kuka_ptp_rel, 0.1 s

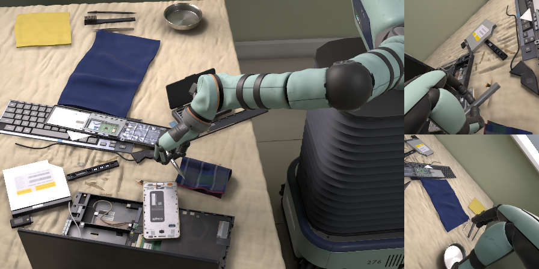R joints 129 77 -64 125 131 -116 117, 467 -144 291, 0 0 -100, 100 0 0, 81, tips 13 -10 103, 18 89 104, 3 90 105. L joints 126 74 -122 99 83 -60 105, 649 322 59, 1 0 -100, -91 -42 -1, 0, tips 14 -29 90, 16 -46 92, 6 -38 52. Torso joints 107. Camera 725 1306 1171, -10 -69 -72, -99 11 3

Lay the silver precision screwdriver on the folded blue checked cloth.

L: PTP_REL {A1 1.07, A2 0.25, A3 -0.84, A4 2.11, A5 1.28, A6 -3.73, A7 5.75}
